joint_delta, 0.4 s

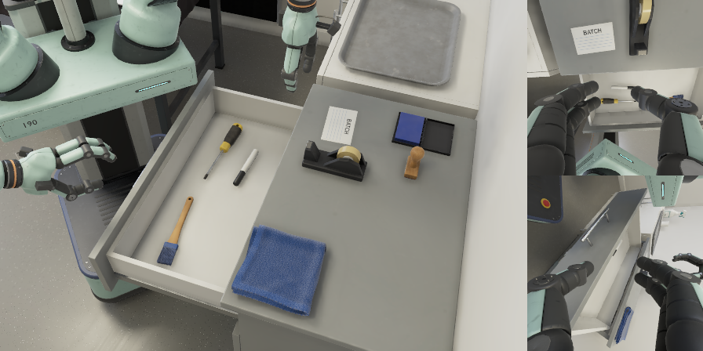R joints 58 55 47 134 -10 29 -118, 378 -64 195, -10 87 -48, -4 48 87, 71, tips 0 -48 177, 15 46 178, -15 46 178. L joints 25 4 7 118 -41 63 115, 430 416 342, 0 0 -100, 71 -70 0, 52, tips 0 38 176, 15 -37 178, -15 -37 178. Torso joints 496. Camera 1215 -55 1094, -56 28 -78, 44 90 0

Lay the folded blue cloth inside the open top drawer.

R390377520511627351686499t500500500i500500500m500500500 L500500500500500500500501t500500500i500500500m500499500
